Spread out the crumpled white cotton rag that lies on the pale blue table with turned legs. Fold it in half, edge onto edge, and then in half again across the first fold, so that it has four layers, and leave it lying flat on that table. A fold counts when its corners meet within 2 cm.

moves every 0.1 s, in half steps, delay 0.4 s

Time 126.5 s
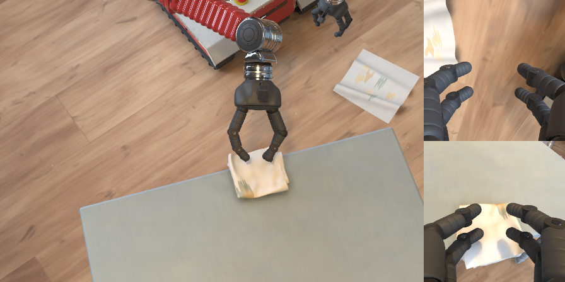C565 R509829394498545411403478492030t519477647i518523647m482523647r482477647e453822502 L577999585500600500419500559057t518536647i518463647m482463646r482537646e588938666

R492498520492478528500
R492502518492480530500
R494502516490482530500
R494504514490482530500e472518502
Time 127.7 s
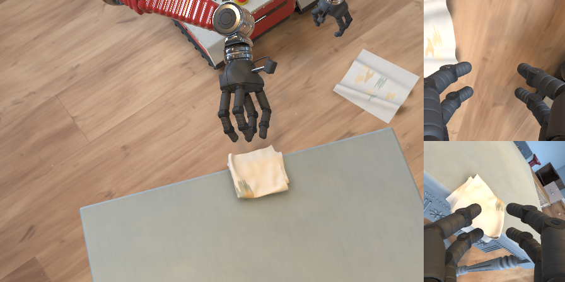C565 R506832405512532406445424467030t519477647i518523647m482523647r482477647e431829505 L577999585500600500419500559057t518536647i518463647m482463646r482537646e588937666

R496510510488486528500
R496518508486486530500
R496522506486486530500
R498522504486488530500
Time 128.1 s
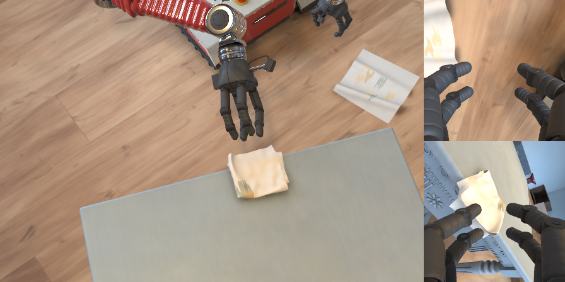C565 R505834407518528406472409468030t519477647i518523647m482523647r482477647e426833506 L577999585500600500419500559057t518536647i518463647m482463646r482537646e588937666

R498520502486490528500
R500512502490494516500
R498502502496498506500
hold
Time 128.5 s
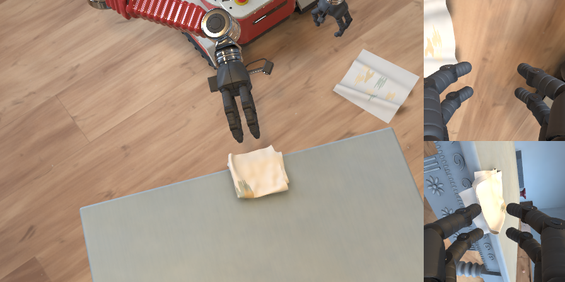C565 R505839409521524405493403475030t519477647i518523647m482523647r482477647e423835508 L577999585500600500419500559057t518536647i518463647m482463646r482537646e588937666

R500496500
hold
R500500494496500498500
R500504488492500496500
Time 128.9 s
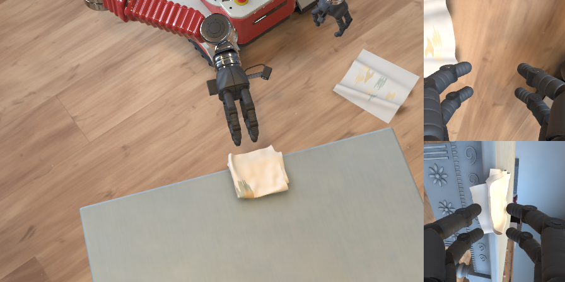C565 R505841409522521405505402480030t519477647i518523647m482523647r482477647e422836508 L577999585500600500419500559057t518536647i518463647m482463646r482537646e588937666

R500506484490500496500
R500502486492500498500
R502500486
R502498486498500500500
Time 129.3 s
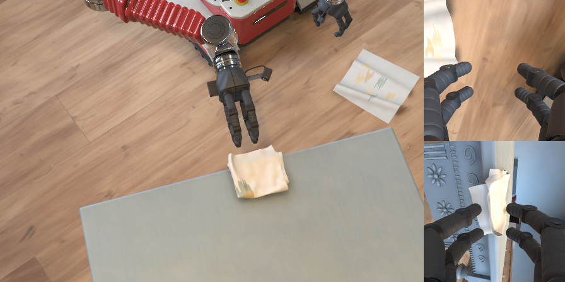C565 R505842407523518404504402483030t519477647i518523647m482523647r482477647e422837507 L577999585500600500419500559057t518536647i518463647m482463646r482537646e588937666

R502496488
R504496490498500498500
R504496490
R500498488498500500500e508496496
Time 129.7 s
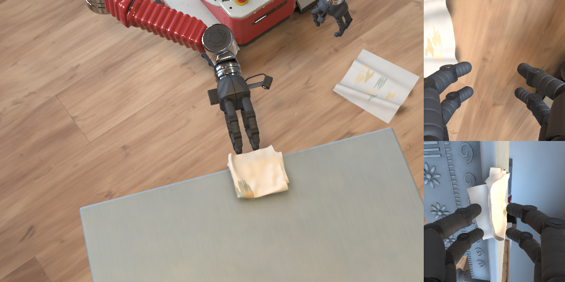C565 R505843404523514404503401486030t519477647i518523647m482523647r482477647e424838506 L577999585500600500419500559057t518536647i518463647m482463646r482537646e588937666

R500496490e508494496
R502494492e508496498
R502496494e506498498
hold
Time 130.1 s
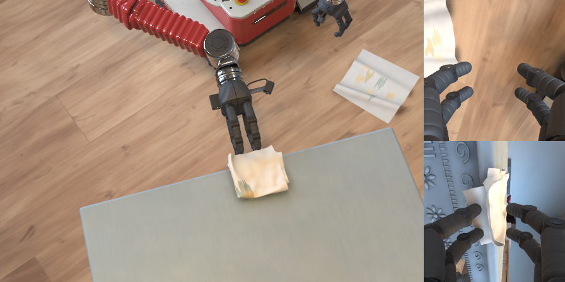C565 R506843401523513403503401487030t519477647i518523647m482523647r482477647e426838506 L577999585500600500419500559057t518536647i518463647m482463646r482537646e588937666

hold
hold
Rt500505500i500496500m500496500r500504500
Rt500506500i500495500m500495500r500505500
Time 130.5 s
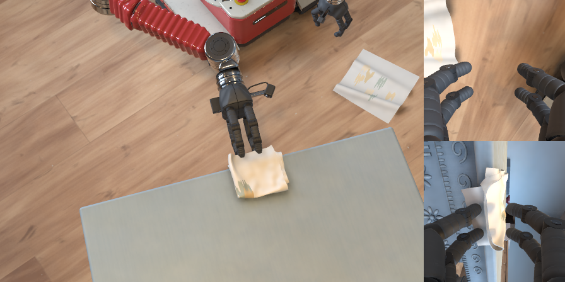C565 R506843399523513403503401488030t519477647i518523647m482523647r482477647e427837505 L577999585500600500419500559057t518536647i518463647m482463646r482537646e588937666

Rt500506500i500495500m500495500r500505500
Rt500506500i500495500m500495500r500506500
Rt500506500i500495500m500495500r500505500
Rt500506500i500495500m500495500r500506500
Rt500506500i500495500m500495500r500506500
Rt500506500i500495500m500495500r500506500
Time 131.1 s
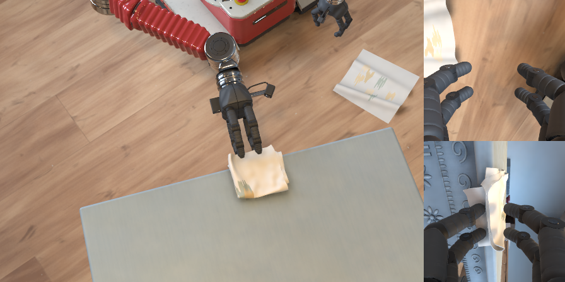C565 R506843399523513403503401488020t519483647i518518647m482519647r482482647e427837505 L577999585500600500419500559057t518536647i518463647m482463646r482537646e588937666

Rt500506500i500494500m500494500r500506500
Rt500506500i500494500m500494500r500506500
Rt500506500i500494500m500494500r500506500
Rt500506499i500493499m500494499r500506499
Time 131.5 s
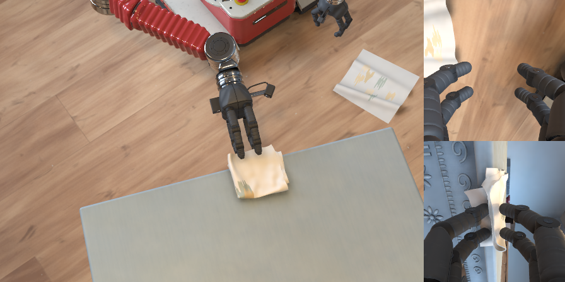C565 R506843399523513403503401488006t519490647i518513647m482513647r482488647e427837505 L577999585500600500419500559057t518536647i518463647m482463646r482537646e588937666

Rt500504498i500494498m500492499r500508499
Ri500496498m500491499
R500488500t500508497i500491497m500493497r500507497
R502468496t500511495i500486494m500488493r500513493
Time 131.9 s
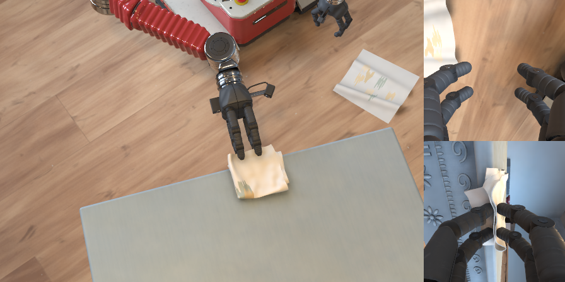C565 R506843399523513403503401488000t519494649i518511649m482509648r482492648e427837505 L577999585500600500419500559057t518536647i518463647m482463646r482537646e588937666

R502454494t500515493i500481491m500483490r500518490
R502452492i500480491m500482491
R502456488502500500500
R504462490
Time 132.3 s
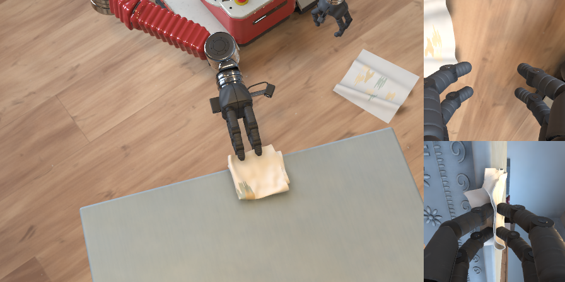C565 R507840399523513403503401488000t519495648i518511648m482509649r482493649e428836505 L577999585500600500419500559057t518536647i518463647m482463646r482537646e588937666

R502470494
hold
R500494500
hold
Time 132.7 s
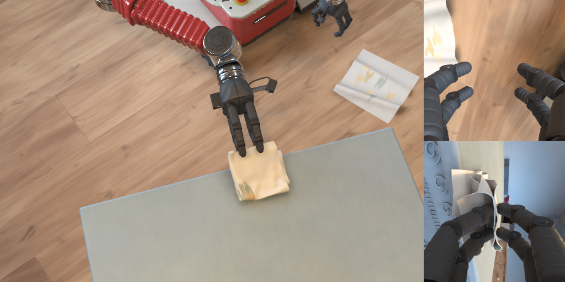C565 R507831396523514404503401487000t519495648i518511648m482509648r482493648e430833505 L577999585500600500419500559057t518536647i518463647m482463646r482537646e588937666

hold
hold
R498492500
R500470492
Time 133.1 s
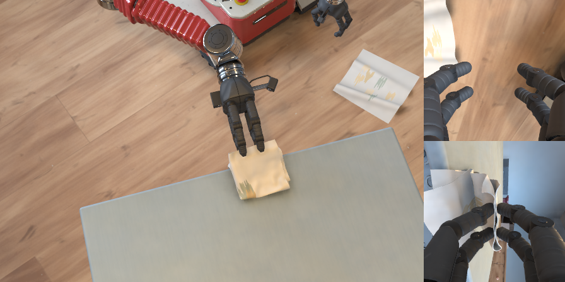C565 R507830396523514404503401487000t519495648i518511648m482509648r482493648e431832505 L577999585500600500419500559057t518536647i518463647m482463646r482537646e588937666

R504446486
R504432486e526466502
R502432492e522468504
R500432500e518484500
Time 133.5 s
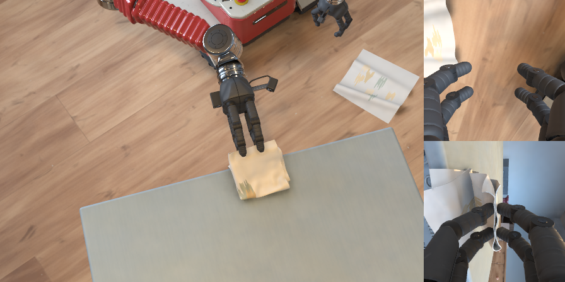C565 R507828395523514404503401487000t519495648i518511648m482509648r482493648e432831504 L577999585500600500419500559057t518536647i518463647m482463646r482537646e588937666

R498434506e514488500
R496432512e510494500
R494430518e508492500
R492436520e506496500
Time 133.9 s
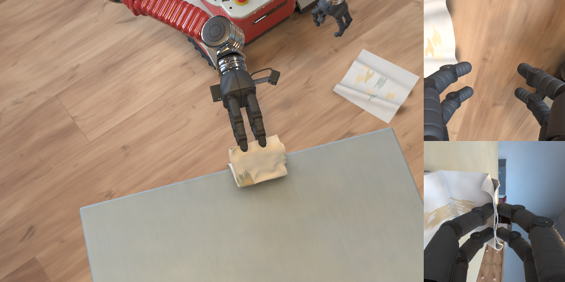C565 R508812393523514404503401486000t519495648i518511648m482509648r482493648e437825505 L577999585500600500419500559057t518536647i518463647m482463646r482537646e588937666

R494438522500500500500e506492502
R494448520
R494450520
R496458516e508498500
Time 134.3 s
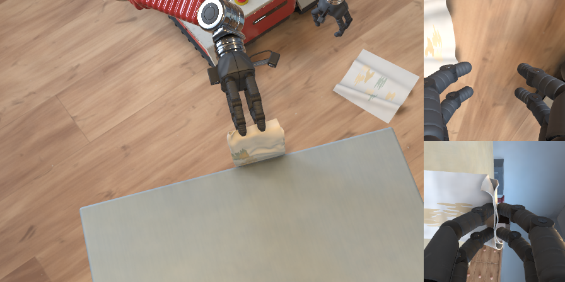C565 R507800396523514404503401487000t519495648i518511648m482509648r482493648e439824505 L577999585500600500419500559057t518536647i518463647m482463646r482537646e588937666

R496468512
R496484506
hold
hold
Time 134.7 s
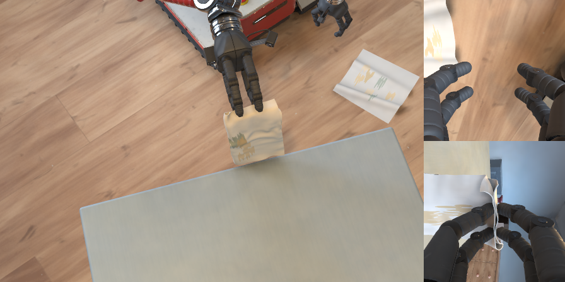C565 R507790400523514404503401486000t519495648i518511648m482509648r482493648e440821505 L577999585500600500419500559057t518536647i518463647m482463646r482537646e588937666

hold
hold
hold
R490510518
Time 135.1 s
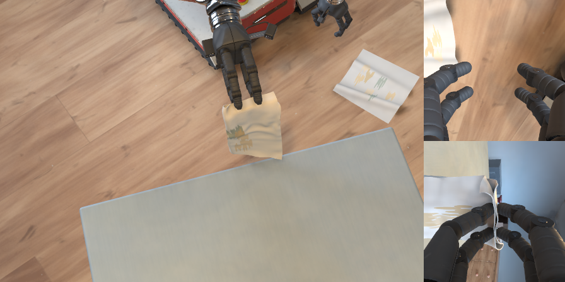C565 R506788401523514404503401486000t519495648i518511648m482509648r482493648e440821505 L577999585500600500419500559057t518536647i518463647m482463646r482537646e588938666

R480524532
R478536528
R488542514
R498536488
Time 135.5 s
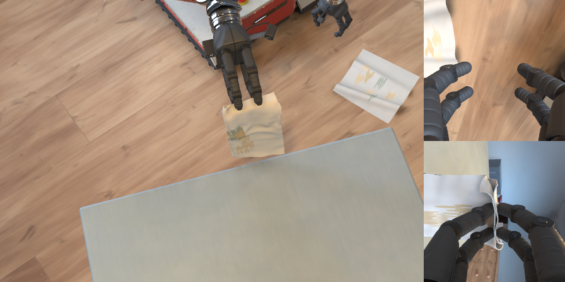C565 R506789402523514404503401486000t519495648i518511648m482509648r482493648e439822505 L577999585500600500419500559057t518536647i518463647m482463646r482537646e588938666

R503524466
R511510452
R513502448
R513502450
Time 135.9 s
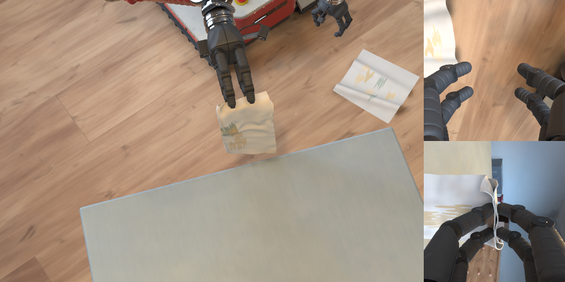C565 R503798404523514404503401487000t519495648i518511648m482509648r482493648e432827506 L577999585500600500419500559057t518536647i518463647m482463646r482537646e588938666

R511506450
R511516452
R509524456
R509530460
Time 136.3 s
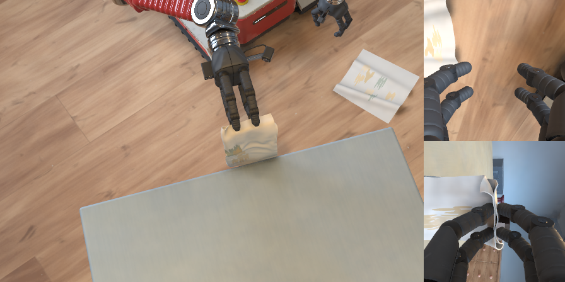C565 R506800392523514404503401486000t519495648i518511648m482509648r482493648e440827503 L577999585500600500419500559057t518536647i518463647m482463646r482537646e588938666

R509534464
R507536466
R507532466
R508526472
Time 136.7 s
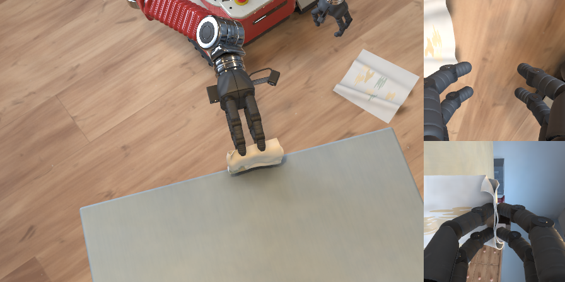C565 R508806383523514404503401486000t519495648i518511648m482509648r482493648e449828501 L577999585500600500419500559057t518536647i518463647m482463646r482537646e588938666

R506522476
R504518480
R504514486
R502506492
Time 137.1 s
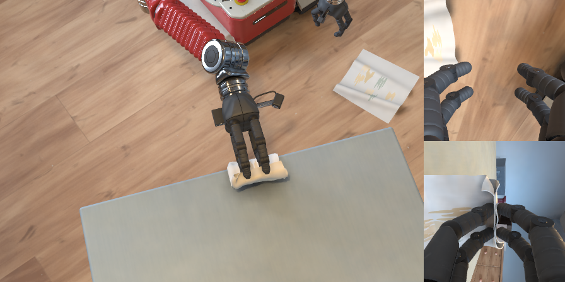C565 R510814375523514404503401486000t519495648i518511648m482509648r482493648e457831499 L577999585500600500419500559057t518536647i518463647m482463646r482537646e588938666

hold
hold
hold
hold
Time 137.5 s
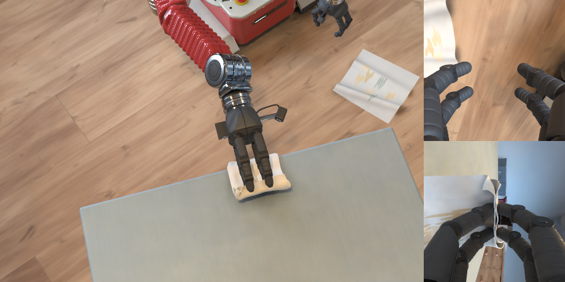C565 R511818371523514404503401486000t519495648i518511648m482509648r482493648e462832499 L577999585500600500419500559057t518536647i518463647m482463646r482537646e588938666

R500494502
R500484500498500500500
R500474498496500500500
R500470498496500498500
R500474498496500498500
R500482498
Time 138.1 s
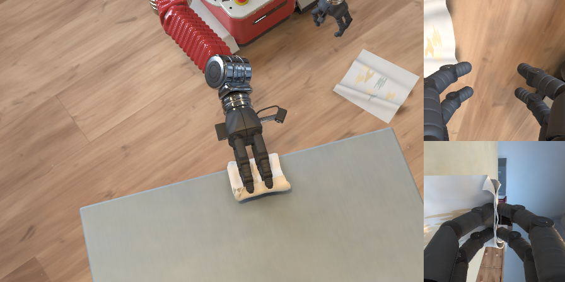C565 R511817371523514404503401487000t519495648i518511648m482509648r482493648e463832499 L577999585500600500419500559057t518536647i518463647m482463646r482537646e588938666

hold
hold
hold
hold
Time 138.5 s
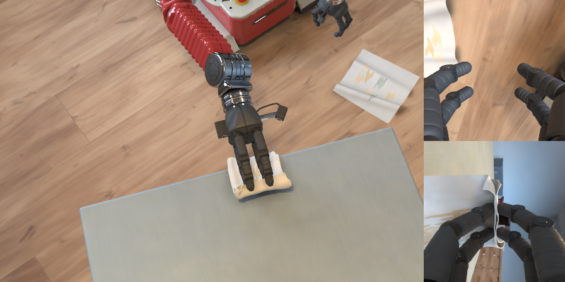C565 R511812371523511403503401489000t519495648i518511648m482509648r482493648e466830499 L577999585500600500419500559057t518536647i518463647m482463646r482537646e588938666

R500486502496500498500
R500478502492500498500
R500482502
R500494502
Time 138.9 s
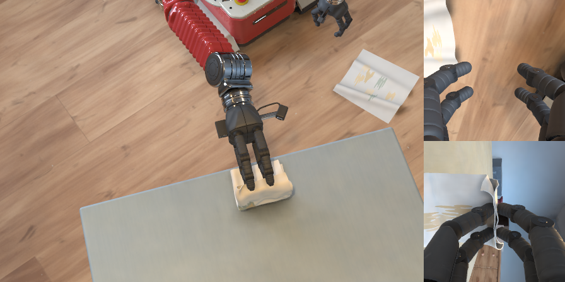C565 R511812370523511403503401490000t519495648i518511648m482509648r482493648e466830499 L577999585500600500419500559057t518536647i518463647m482463646r482537646e588938666

R500510504504500500500
R498526508510500502500
R496534512514500504500
R496532516514500504500
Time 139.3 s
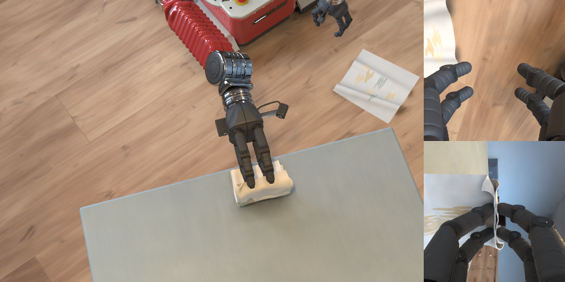C565 R511809370523507403502400493000t519495648i518511648m482509648r482493648e466830500 L577999585500600500419500559057t518536647i518463647m482463646r482537646e588938666

R496530520516500504500
R496528522518502504500
R494522526520502504500
R494522530520502506500
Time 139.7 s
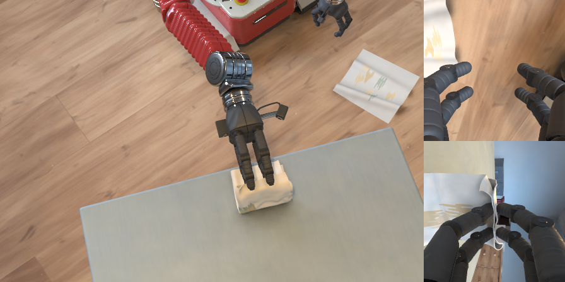C565 R511816373523516404504401484000t519495648i518511648m482509648r482493648e461831499 L577999585500600500419500559057t518536647i518463647m482463646r482537646e588938666

R492520532520502506500
R494520532520504504500
R494516530518504504500
R494514528518502504500
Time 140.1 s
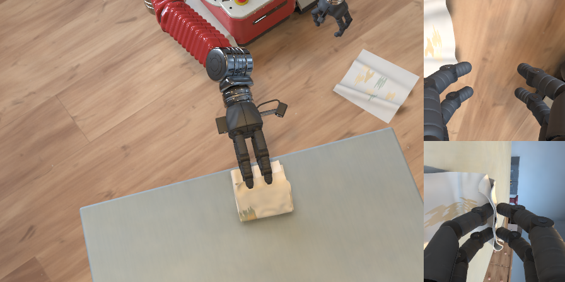C565 R510823377521529407506404472000t519495648i518511648m482509648r482493648e457831499 L577999585500600500419500559057t518536647i518463647m482463646r482537646e588938666

R494512524516502504500
R496508522514502504500
R496508520512502502500
R496506520512502502500
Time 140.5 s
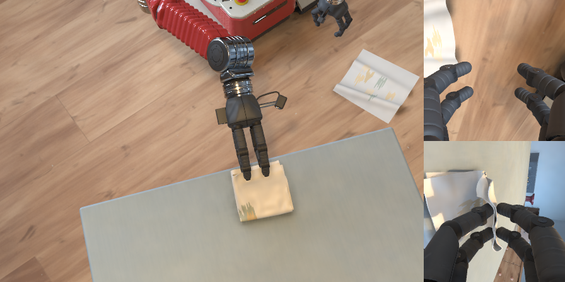C565 R509828384518542411508409459000t519495648i518511648m482509648r482493648e454830500 L577999585500600500419500559057t518536647i518463647m482463646r482537646e588938666

R496502512
hold
hold
hold
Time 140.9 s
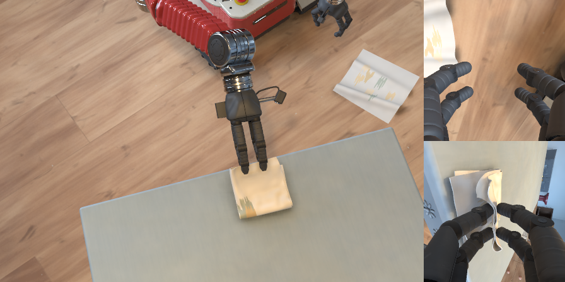C565 R508831389515552416509415449000t519495648i518511648m482509648r482493648e453829500 L577999585500600500419500559057t518536647i518463647m482463646r482537646e588938666

R500496502
hold
hold
hold
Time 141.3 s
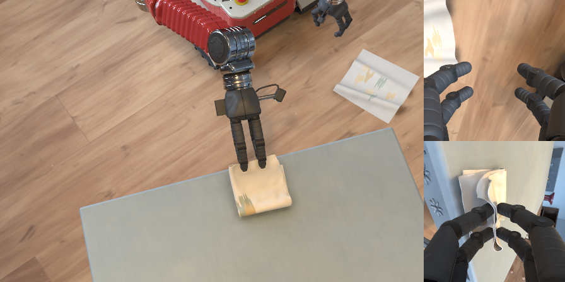C565 R508831389515553417510415448000t519495648i518511648m482509648r482493648e453829500 L577999585500600500419500559057t518536647i518463647m482463646r482537646e588938666

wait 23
R504494496
R510490492
R512490490498500500500
R510490490
R508496492504500500500
R508502496508500502500
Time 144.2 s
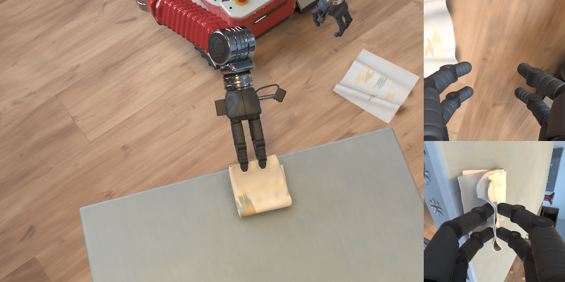C565 R509831388515553417510415448000t519495648i518511648m482509648r482493648e456828500 L577999585500600500419500559057t518536647i518463647m482463646r482537646e588938666

R504506500512500502500
R502508504512500502500
R500504506508500502500
hold
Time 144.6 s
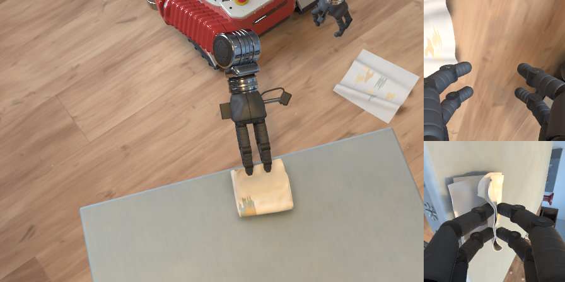C565 R511831386515555418510417446000t519495648i518511648m482509648r482493648e462827500 L577999585500600500419500559057t518536647i518463647m482463646r482537646e588938666

hold
hold
hold
hold
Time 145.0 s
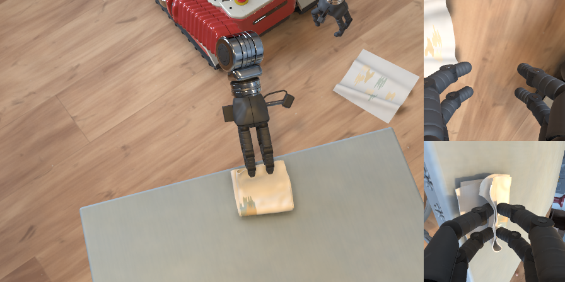C565 R511833387514560422511420441000t519495648i518511648m482509648r482493648e467826501 L577999585500600500419500559057t518536647i518463647m482463646r482537646e588938666

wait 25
R498500502502500500500
R498504504506500500500
R498506504508500502500
R496504504508500502500
R492504504508500502500
R490502504508500502500
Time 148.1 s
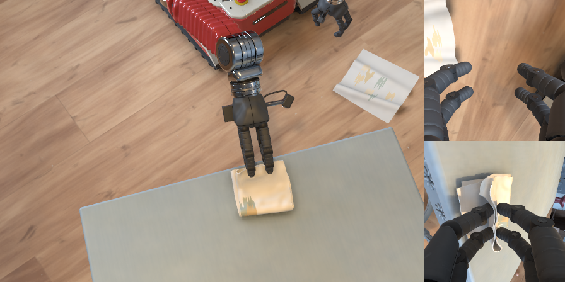C565 R511833387514561422511421440000t519495648i518511648m482509648r482493648e467826501 L577999585500600500419500559057t518536647i518463647m482463646r482537646e588938666

R494500502
hold
hold
hold
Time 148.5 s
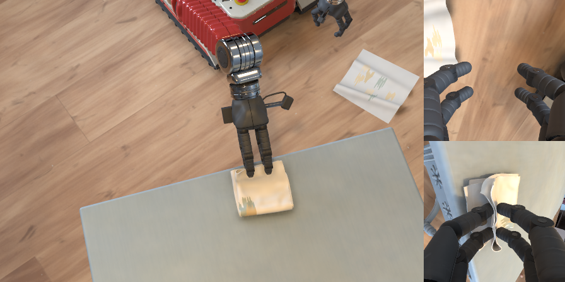C565 R510835388513566426512425435000t519495648i518511648m482509648r482493648e472825501 L577999585500600500419500559057t518536647i518463647m482463646r482537646e588938666

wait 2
Ri500502500m500502500
hold
Ri500502500m500502500
Ri500502500m500502500
Ri500502500m500502500
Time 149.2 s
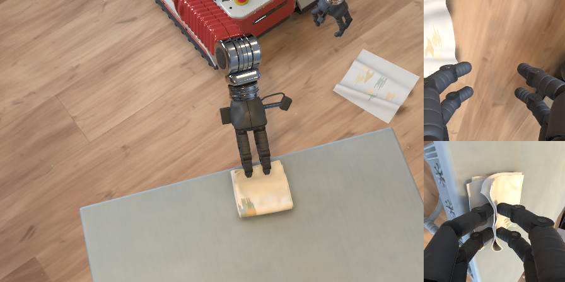C565 R510836388513567427512426434000t519495648i518511648m482509648r482493648e473825501 L577999585500600500419500559057t518536647i518463647m482463646r482537646e588938666

Ri500502500m500502500
Ri500502499m500502499
Ri500502500m500502500
Ri500502499m500502499
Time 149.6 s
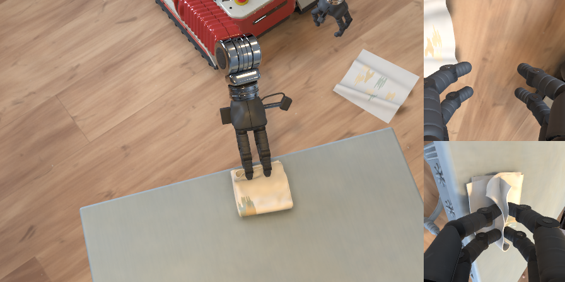C565 R510836388513567427512426434000t519506643i518521650m482519650r482505643e473825502 L577999585500600500419500559057t518536647i518463647m482463646r482537646e588938666

Ri500502499m500502499
Ri500502499m500502499
Ri500502499m500502499
Ri500502499m500502499
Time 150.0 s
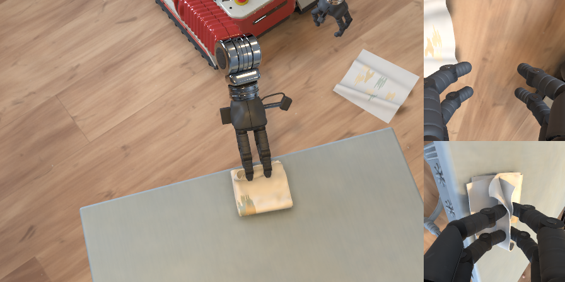C565 R510836388513567427512426434000t519508642i518524650m482523650r482509640e473825502 L577999585500600500419500559057t518536647i518463647m482463646r482537646e588938666

Ri500502499m500502499
Rt500495501i500502499m500502499r500495502
Ri500502499m500502499
Rt500495501i500502499m500502499r500495502
